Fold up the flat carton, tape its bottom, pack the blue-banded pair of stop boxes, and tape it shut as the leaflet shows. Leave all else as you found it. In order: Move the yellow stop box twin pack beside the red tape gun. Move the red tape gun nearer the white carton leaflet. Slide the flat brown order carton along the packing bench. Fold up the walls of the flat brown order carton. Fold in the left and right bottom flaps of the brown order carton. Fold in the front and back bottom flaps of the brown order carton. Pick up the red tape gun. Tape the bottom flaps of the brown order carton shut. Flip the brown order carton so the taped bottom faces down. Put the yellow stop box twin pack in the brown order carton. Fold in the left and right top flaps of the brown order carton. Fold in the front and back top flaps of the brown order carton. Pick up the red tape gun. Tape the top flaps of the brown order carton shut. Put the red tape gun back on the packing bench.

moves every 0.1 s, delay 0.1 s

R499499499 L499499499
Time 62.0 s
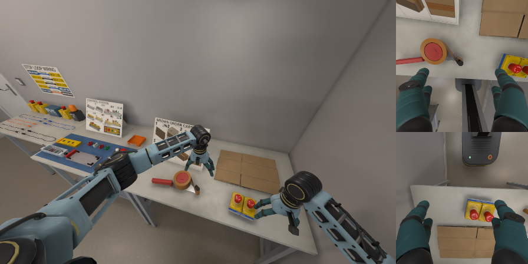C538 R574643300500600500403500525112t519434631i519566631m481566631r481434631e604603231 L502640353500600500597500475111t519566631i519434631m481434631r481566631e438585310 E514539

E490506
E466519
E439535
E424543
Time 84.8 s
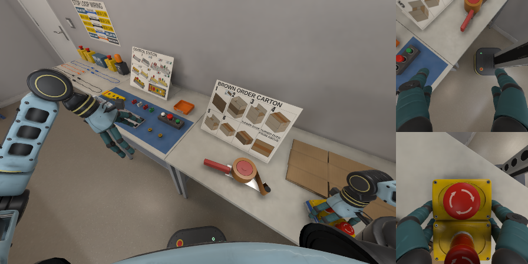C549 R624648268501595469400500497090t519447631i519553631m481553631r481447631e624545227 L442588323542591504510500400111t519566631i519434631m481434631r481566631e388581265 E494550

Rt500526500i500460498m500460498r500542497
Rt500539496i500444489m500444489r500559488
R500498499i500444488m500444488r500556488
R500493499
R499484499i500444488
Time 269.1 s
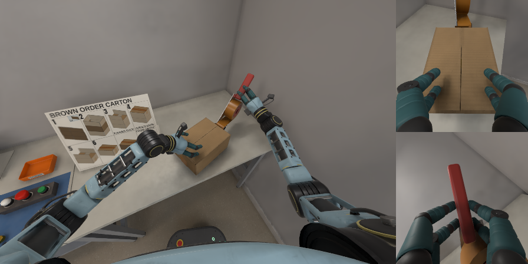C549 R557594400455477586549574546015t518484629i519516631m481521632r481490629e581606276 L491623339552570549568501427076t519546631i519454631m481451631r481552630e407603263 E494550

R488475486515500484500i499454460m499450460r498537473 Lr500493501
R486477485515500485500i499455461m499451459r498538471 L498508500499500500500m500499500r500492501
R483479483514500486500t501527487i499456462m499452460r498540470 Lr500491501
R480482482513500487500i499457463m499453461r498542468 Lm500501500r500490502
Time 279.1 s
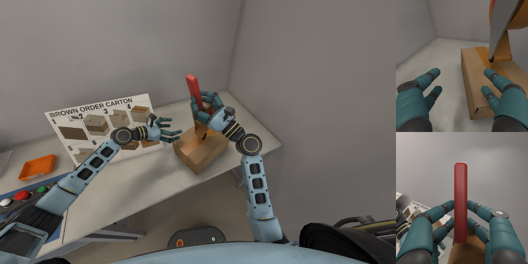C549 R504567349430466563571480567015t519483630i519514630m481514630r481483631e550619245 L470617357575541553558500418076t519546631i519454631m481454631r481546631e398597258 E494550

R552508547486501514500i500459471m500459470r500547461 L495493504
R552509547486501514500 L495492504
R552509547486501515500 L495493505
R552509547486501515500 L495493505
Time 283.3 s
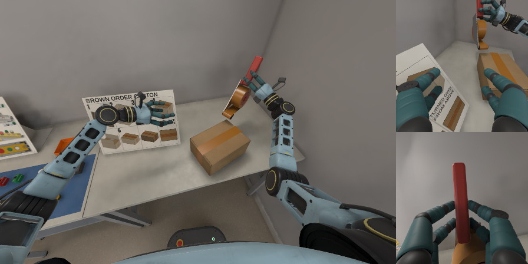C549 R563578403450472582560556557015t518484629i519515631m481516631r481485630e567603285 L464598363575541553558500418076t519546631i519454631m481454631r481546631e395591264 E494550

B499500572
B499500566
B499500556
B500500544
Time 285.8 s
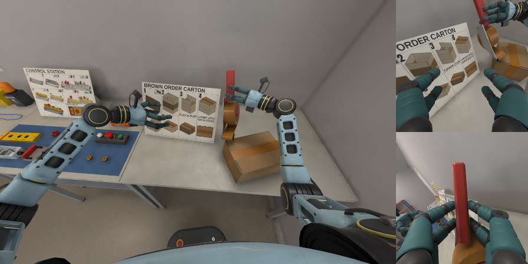C549 R536584380420508560555551566015t518484629i519515631m481516631r481485630e577608275 L462593354570549552560499420076t519546631i519454631m481454631r481546631e389586260 E494550

R458508462492482484500 L498491484497500503500
R458508462493483483500 L497490484497499503500
R458507462495483483500 L498490484497499503500
R458507462497483483500 L497490484498499504500
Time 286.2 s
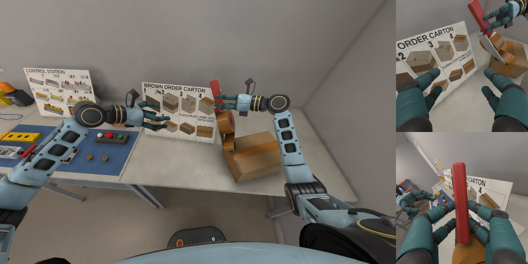C549 R522587368414527543550548572015t519484629i519515631m481516631r481485630e580606276 L461590349568552551561499421076t519546631i519454631m481454631r481546631e386583258 E494550

R457507461499482482500 L498490484498499504500
R457507462500482482500 L497490484498499504500
R457507462501482481500 L497491484497499503500
R457507462501483481500 L497491484497500503500
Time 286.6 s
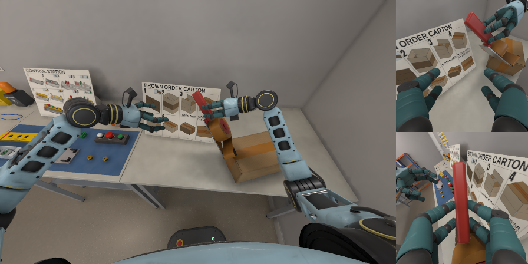C549 R508591356414544526545540580015t519484629i519515631m481516631r481485630e580604280 L460587345565556551562500421076t519546631i519454631m481454631r481546631e384581257 E494550

R457507461501483481500 L498491484497500503500
R457507461501483482500 L498490484497499503500
R458508461502483482500 L498490484497499503500
R460510464502483482500 L498490484498499503500
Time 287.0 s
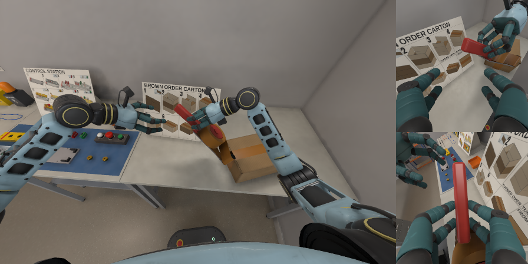C549 R494594344421561511536531588015t519484629i519515631m481516631r481485630e576601285 L459585340562560550563500422076t519546631i519454631m481454631r481546631e382578255 E494550

R463513466503483481500 L498490484498499503500
R468519471504483482500 L498490484498499503500
R473525475505483482500 L498490484497499503500
R480533481506483483500 L499491484497499504500
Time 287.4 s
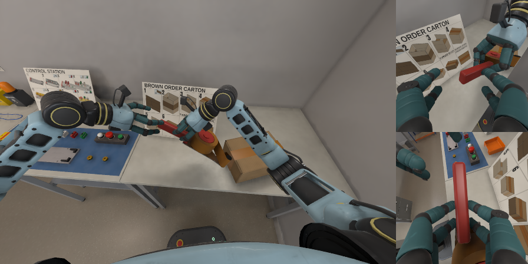C549 R480600332436576499523521595015t519484629i519515631m481516631r481485630e567597293 L458581335559564549564500423076t519546631i519454631m481454631r481546631e380574253 E494550

R486539486507483483500t500527486i500456466m500455463 L499491484497499504500
R493545492509483484500 L499490484
R497550495510483485500 L498490484497500503500
R500553497510483485500 L499490484497499503500
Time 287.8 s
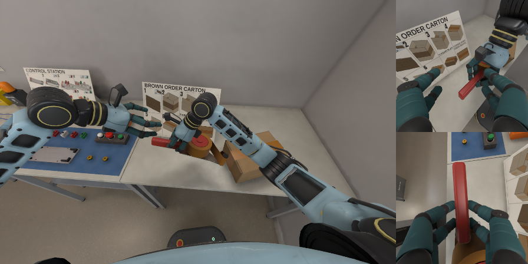C549 R476611328449586494509512599015t519484629i519515631m481516631r481485630e563596294 L458579331557567548565500424076t519546631i519454631m481454631r481546631e379572253 E494550

R500555498510484485500 L499491485497499503500
R501557499508488489500 L500493489
R501557499 L500496493499500502500
R502551499
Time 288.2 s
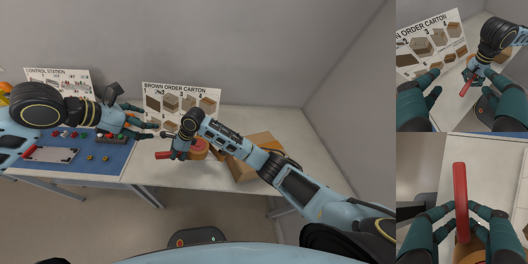C549 R475630328463593495492502600015t519484629i519515631m481516631r481485630e561596294 L457576326554570547566500424076t519546631i519454631m481454631r481546631e378570252 E494550

R503541498
R503530499
R502523498t500521491i500464477m500463475r500536477
R501514499t500507497i500486494m500485494r500514494
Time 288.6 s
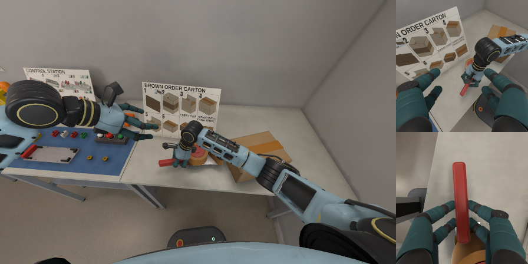C549 R476645328465594496489501599015t519484629i519515631m481516631r481485630e560600290 L457576326553571546565500424076t519546631i519454631m481454631r481546631e378570252 E494550

Rt500499500i500501500m500501500r500499500
Rt500497500i500503500m500503500r500497500
Rt500496500i500505500m500505500r500496500
R502499499500500499500t500491501i500511500m500510499r500491500
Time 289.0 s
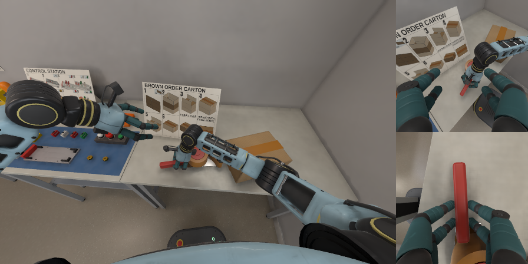C549 R476649328465594496490500599020t519481630i519517631m481518632r481482630e560601290 L457576326553571546565500424076t519546631i519454631m481454631r481546631e378570252 E494550

Rt500491501
Rt500496501i500506500m500506500
R501496499t500495500i500506500m500506500r500493500
R500478499t500491500i500511500m500510500r500489500
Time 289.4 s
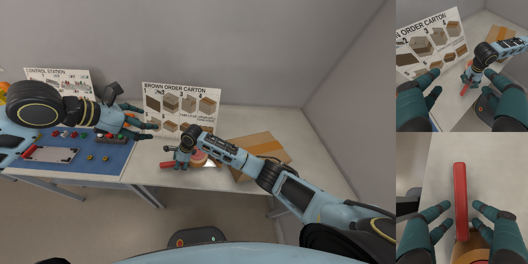C549 R476649328466594496490500599038t519473631i519526631m481527631r481474631e560601290 L457576326553571546565500424076t519546631i519454631m481454631r481546631e378570252 E494550

R500457499i500510500
R500440499
R501437499t500497500
R501452499
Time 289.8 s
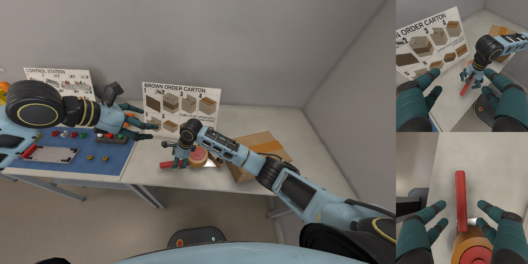C549 R475638328466594497490500599055t519464631i519536631m481535631r481465631e560598292 L457576326553571546565500424076t519546631i519454631m481454631r481546631e378570252 E494550

hold
R501489499500500500500
hold
hold
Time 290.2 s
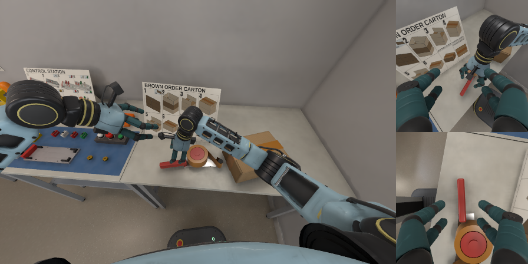C549 R475627328466594497490500599058t519463631i519537631m481536631r481464630e559596295 L457576326553571546565500424076t519546631i519454631m481454631r481546631e378570252 E494550

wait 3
R503500500 L502499499
hold
hold
L502499500
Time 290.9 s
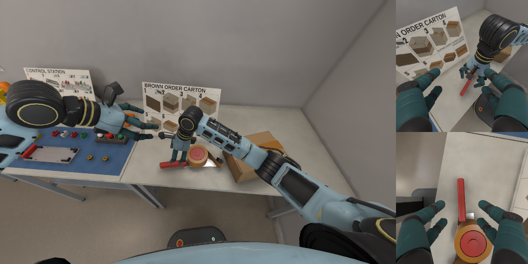C549 R476627328466594497490500600058t519463631i519537631m481536631r481464630e560596295 L457576326553571546565500424076t519546631i519454631m481454631r481546631e378570253 E494550

hold
hold
hold
R509488499501493498500t500491500i500510500m500510500r500490500e504491508 L509502499500502500500t500510500i500490500m500490500r500510500
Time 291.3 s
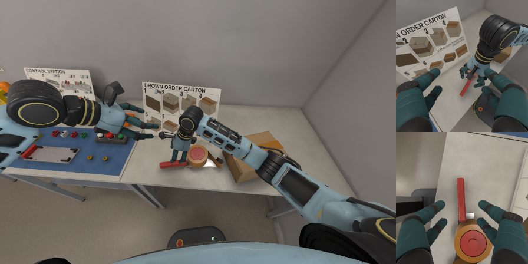C549 R476627328466594497490500600058t519463631i519537631m481536631r481464630e560596295 L457576326553571546565500424076t519546631i519454631m481454631r481546631e378570253 E494550

R519478499501485496500t500479500i500521500m500522500r500478500 L517504499500503500500t500519500i500480500m500480500r500520500
R535476499502479494500t500475501i500528500m500528500r500472501 L524506499500505500500
R549484499503477493500r500478500 L527506499500505500500t500510499
R559491499503477493500t500489499 L528507499500506500500
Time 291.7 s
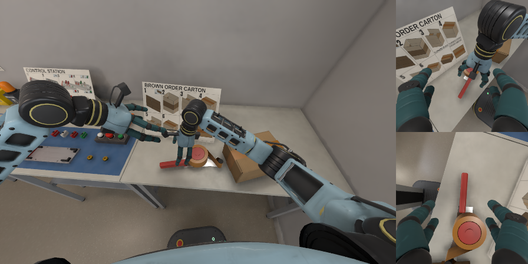C549 R483621328471595494475499597101t519441632i519558632m481558632r481442632e562592297 L462577326555571544563500422111t519564631i519436632m481436631r481564631e380572256 E494550

R564496499503476493500 L527506498501506500500t500501500
R565498498503476493500e546485497 L527507498501506500500
R566499498503476493500e549479496 L526507498500506500500
R566499498503476493500e549478493 L526507499500505500500
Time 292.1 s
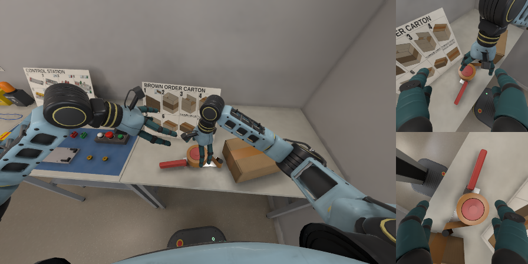C549 R502620327480598492451497587112t519434631i519566631m481566631r481434631e575589297 L470580326558571541558500418111t519566631i519434631m481434631r481566631e384575262 E494550

R567500498503476493500 L526507499500505500500
R566500498504476493500 L527507499500505500500
R566500497504476494500 L526506499500506500500
R566499497505476494500 L526506499500506500500
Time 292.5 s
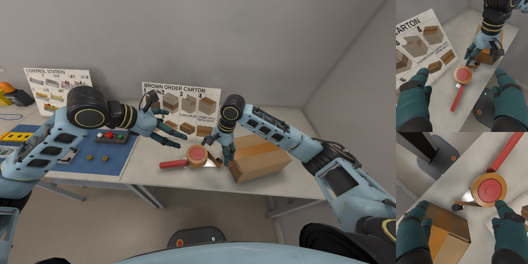C549 R523620327489599492430498571112t519434631i519566631m481566631r481434631e591583293 L478582326560571537553500415111t519566631i519434631m481434631r481566631e388578267 E494550

R567499497505476495500 L526506499500506500500
R567499497506476495500 L526507499500505500500
R566500497506476496500 L526507498501505500500
R566500497506476496500 L525507498501505500500
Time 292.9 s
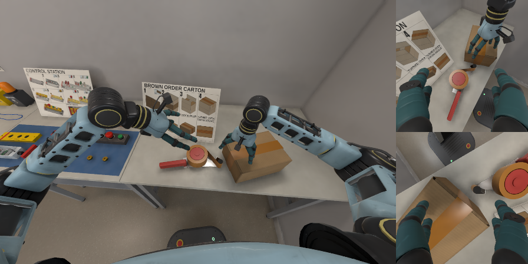C549 R544620327495600496414498550112t519434631i519566631m481566631r481434631e605577284 L486584326562571533547500412111t519566631i519434631m481434631r481566631e394580272 E494550

R565499497506477496500 L525507499501505500500
R565499497507477496500 L525507499500506499500
R565499497507477497500 L525507499500506499500
R565499497507476498500 L525507499500506500500
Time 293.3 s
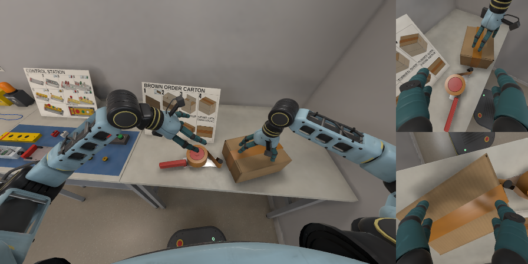C549 R565620326499600503403498526112t519434631i519566631m481566631r481434631e617568271 L495587326564571529542500409111t519566631i519434631m481434631r481566631e399582276 E494550

R565499497507476498500 L525506499500505500500
R565499497507476499500 L525506499500505500500
R565498497507477500500 L524506499500505500500
R566498497508477500500 L524507499501505500500
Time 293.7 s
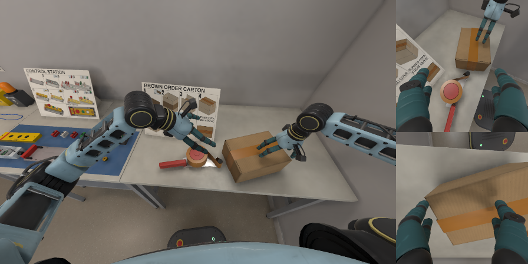C549 R588620326497599511400498496112t519434631i519566631m481566631r481434631e625549254 L504589326566571525535500406111t519566631i519434631m481434631r481566631e406584281 E494550

R566498497508477500500 L524507499501505499500
R566498497508477501500 L524507499500505499500e517500510
R566498497508477501500 L524507498500506500500
R566498497508476501500 L524507499500506500500
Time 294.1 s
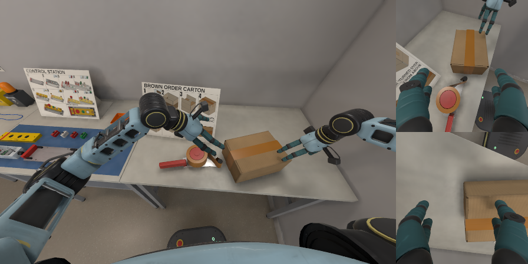C549 R606620325493598517404498474112t519434631i519566631m481566631r481434631e625540246 L511592326567571521530500405111t519566631i519434631m481434631r481566631e411585283 E494550

R562499497508477500500 L523506499501505500500
R545499498506483500500 L517504499
R525499498
L502500498500501499500
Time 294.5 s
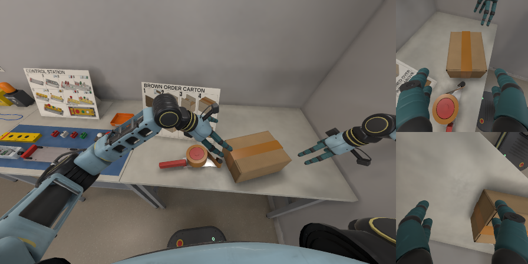C549 R624620325487597522412499452112t519434631i519566631m481566631r481434631e624537242 L518594326568571518525500403111t519566631i519434631m481434631r481566631e416585286 E494550

hold
hold
L499500499500500500500
hold
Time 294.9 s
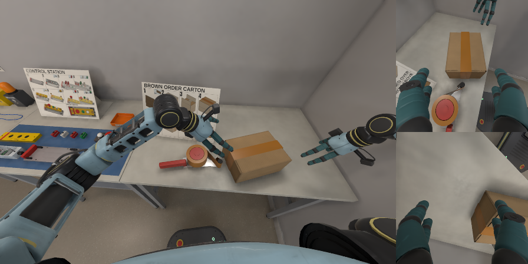C549 R626620325487597523413500451112t519434631i519566631m481566631r481434631e624537242 L518594326569570517525500403111t519566631i519434631m481434631r481566631e417585286 E494550

hold
hold
hold
hold
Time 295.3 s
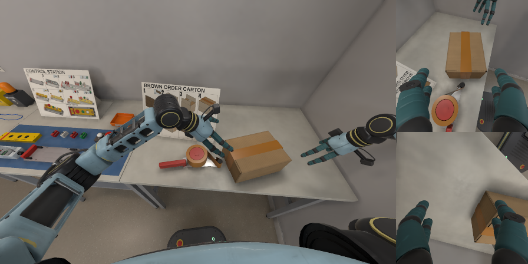C549 R626620325487597523413500451112t519434631i519566631m481566631r481434631e624537242 L518594326569571518525500403111t519566631i519434631m481434631r481566631e416585286 E494550

hold
hold
hold
hold
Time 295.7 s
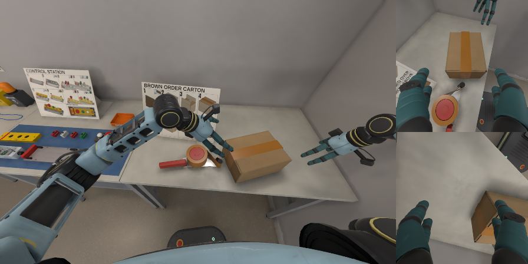C549 R626620325487597523413500451112t519434631i519566631m481566631r481434631e624537242 L518594326569571518525500403111t519566631i519434631m481434631r481566631e416585286 E494550

hold
hold
hold
hold
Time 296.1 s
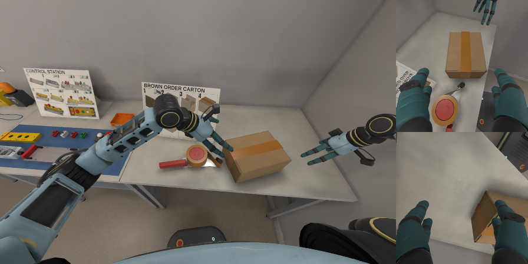C549 R626620325487597523413500451112t519434631i519566631m481566631r481434631e624537242 L518594326569571518525500403111t519566631i519434631m481434631r481566631e416585286 E494550

done
